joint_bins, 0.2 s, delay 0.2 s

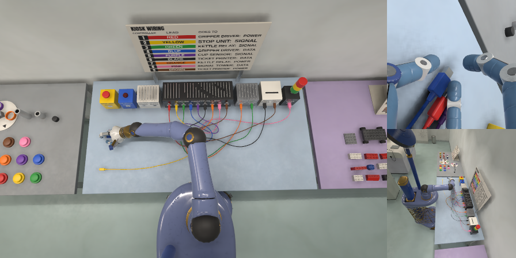R joints 0 88 62 82 -40 12 11, 484 512 29, 0 81 -59, 86 29 41, 31, tips 0 -24 147, 20 12 146, -18 15 146. Torso joints 590. Base. Camera 189 39 1264, 26 0 -97, -3 -100 0

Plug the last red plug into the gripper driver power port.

128 126 126 131 128 126 129 60 128 128 128 128 128 128 127 127 128 128 128 128 128
